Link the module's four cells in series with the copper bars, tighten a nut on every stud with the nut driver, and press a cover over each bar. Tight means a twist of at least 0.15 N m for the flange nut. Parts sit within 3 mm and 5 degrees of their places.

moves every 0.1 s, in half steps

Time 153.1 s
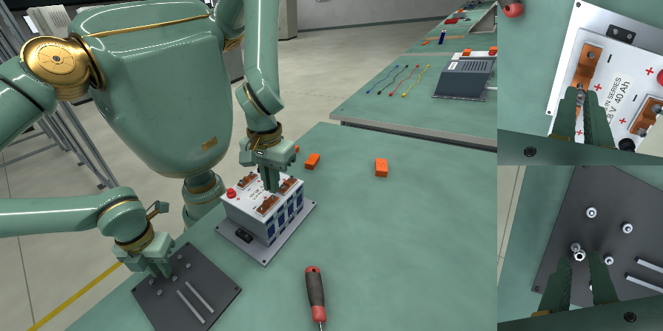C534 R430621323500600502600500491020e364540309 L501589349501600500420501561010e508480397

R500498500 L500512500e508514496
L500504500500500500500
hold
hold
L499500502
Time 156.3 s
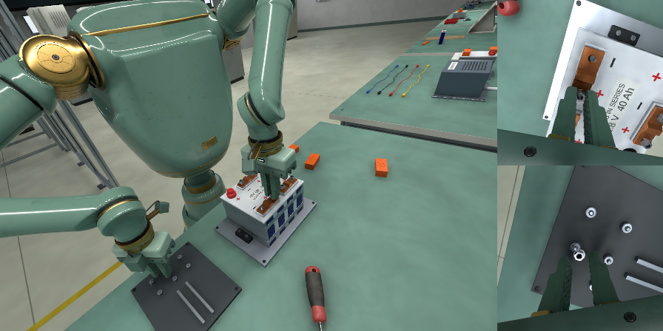C534 R431621323501600502600500490020e364539309 L501593350501600500420501560010e514486398

L500502500e510508502
hold
L500504500e512512504
hold
L500498500
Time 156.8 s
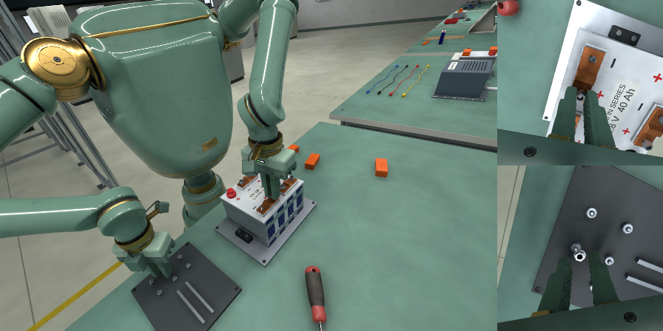C534 R430621323501600502600500490020e364540309 L501593350501600500420501560010e517488399

hold
hold
hold
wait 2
L499500502
L499502502
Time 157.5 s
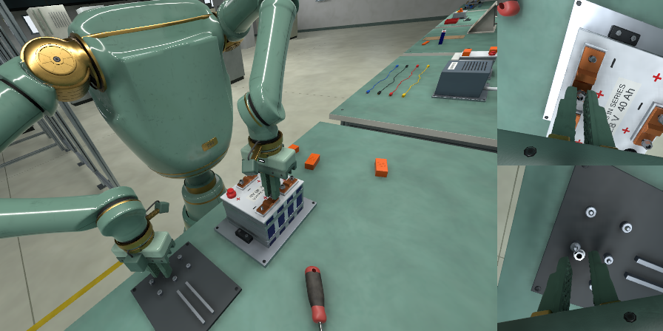C534 R430621323501600502600500490020e364540309 L501593349501600499420501560010e517488399

hold
L498502499
L498502499
L499502502
hold
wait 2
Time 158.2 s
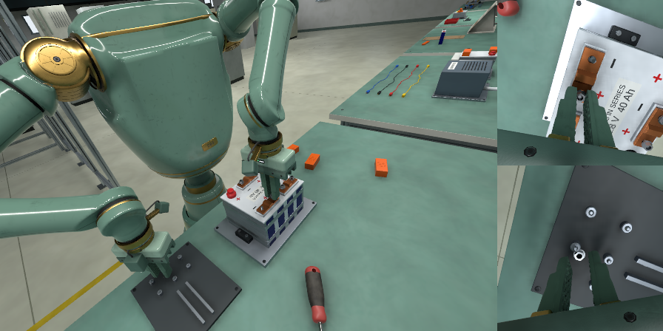C534 R430621323501600502600500490020e364540309 L501593349501600499420501560010e516488399

hold
L500502500500506500500
L500502500500520500500
L499502502500540500500
L499502502500564500500
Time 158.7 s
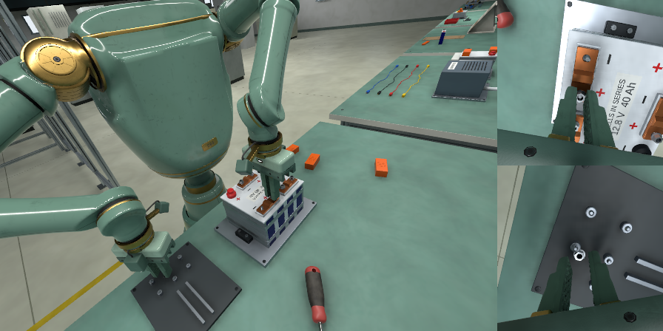C534 R430621323501600502600500490020e364540309 L501593349501600499433501575010e517488399

L499502502500582500500
L499502502500598500500
L497502500500604500500
L497500500500608500500
L497502500500608500500
